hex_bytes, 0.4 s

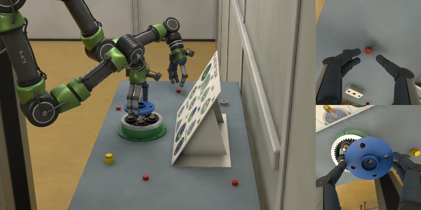R -78 719 1683, -1 100 -1, -33 -2 -94, 100, tips 0 -57 146, 12 60 148, -12 60 148. L 74 801 2119, 0 100 0, 51 0 -86, 34, tips 0 26 145, 12 -25 147, -12 -25 147. Base. Camera 852, -1 39 92, 100 2 0

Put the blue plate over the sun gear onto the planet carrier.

7AA6D37F08097FF7D4533800800800800800800800800800800800800800800800BC3800800800800800800800800800800800800
